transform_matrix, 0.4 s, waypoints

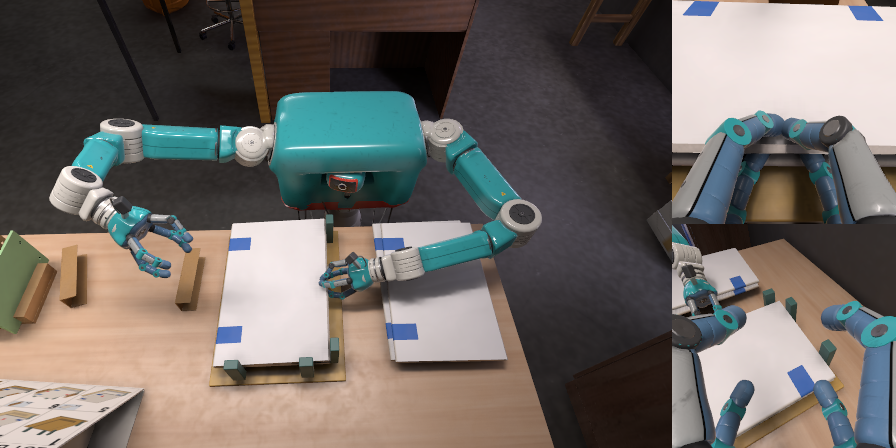R 473 -371 317, 45 79 -40, 47 -60 -65, 73, tips 0 -43 123, 43 0 123, 0 43 123, -44 0 123. L 428 -85 84, -3 -91 -41, -69 -28 67, 19, tips 0 7 121, 9 0 123, 0 -26 124, -27 0 124. Base. Camera 854 -97 955, -57 5 -82, 6 100 2
right matrix: 0.760 0.466 0.453 0.473 -0.108 -0.597 0.795 -0.371 0.641 -0.653 -0.403 0.317; gripper: 0.073; thumb: 0.000 -0.043 0.123; index: 0.043 0.000 0.123; middle: 0.000 0.043 0.123; ring: -0.044 0.000 0.123
left matrix: 0.720 -0.693 -0.027 0.428 -0.301 -0.278 -0.912 -0.085 0.625 0.665 -0.409 0.084; gripper: 0.019; thumb: 0.000 0.007 0.121; index: 0.009 0.000 0.123; middle: 0.000 -0.026 0.124; ring: -0.027 0.000 0.124
base: 0.000 0.000 0.000

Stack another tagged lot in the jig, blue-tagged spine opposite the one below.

right matrix: 0.760 0.467 0.453 0.473 -0.107 -0.597 0.795 -0.371 0.641 -0.653 -0.403 0.317; ring: -0.043 0.000 0.123
left matrix: 0.721 -0.692 -0.026 0.428 -0.304 -0.282 -0.910 -0.084 0.622 0.664 -0.414 0.087; gripper: 0.043; thumb: 0.000 0.022 0.123; index: 0.023 0.000 0.123; middle: 0.000 -0.035 0.123; ring: -0.037 0.000 0.123
